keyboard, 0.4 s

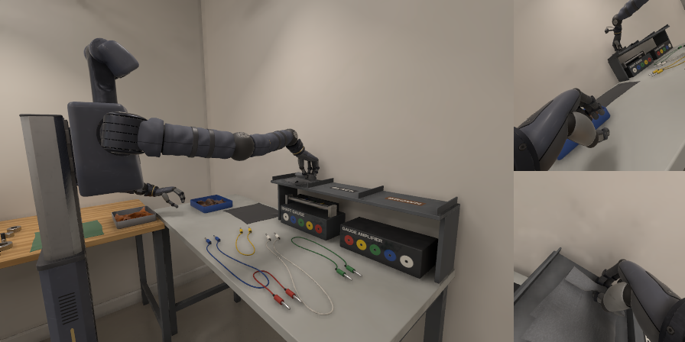R 232 202 1117, 7 100 4, 85 -8 53, 0, tips 16 43 123, 22 58 126, 4 57 126, -13 53 122, -27 54 109. L -430 360 1264, 63 78 -4, -77 61 -16, 25, tips 15 -27 125, 21 -67 126, 4 -67 126, -13 -67 122, -28 -70 109. Base. Camera 432, 0 15 99, 100 2 0

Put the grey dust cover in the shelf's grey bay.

R> d4 f1 w4 l1
